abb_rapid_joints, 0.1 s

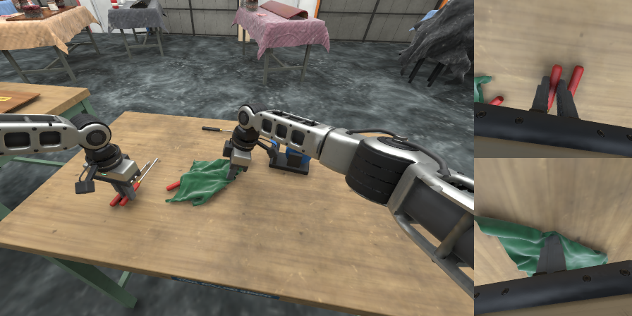R joints 73 0 -84 44 89 -73 -52, 538 42 866, -6 28 -96, -100 -6 4, 0. L joints 98 56 -123 96 93 -64 25, 445 319 875, 0 -1 -100, 22 98 -1, 13. Torso joints 443. Base. Camera 122 4 1322, 73 3 -68, 5 -100 0
T_ROB_R: MoveAbsJ [73.1,-0.3,-84.3,43.9,88.7,-73.3,-51.9], vmax, fine, tool0;
T_ROB_R: g_MoveTo 0.0;
T_ROB_L: MoveAbsJ [97.9,56.5,-122.6,95.5,92.6,-63.6,24.5], vmax, fine, tool0;
T_ROB_L: g_MoveTo 13.3;
Set_torso [442.6];
Set_base [0.0,0.0,0.0];

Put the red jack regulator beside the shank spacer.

T_ROB_R: MoveAbsJ [72.5,-0.7,-84.5,42.7,88.7,-73.1,-52.6], vmax, fine, tool0;
T_ROB_R: g_MoveTo 0.4;
T_ROB_L: MoveAbsJ [96.8,56.2,-122.7,94.5,92.4,-62.9,23.9], vmax, fine, tool0;
T_ROB_L: g_MoveTo 8.2;
Set_base [-0.1,0.1,0.0];
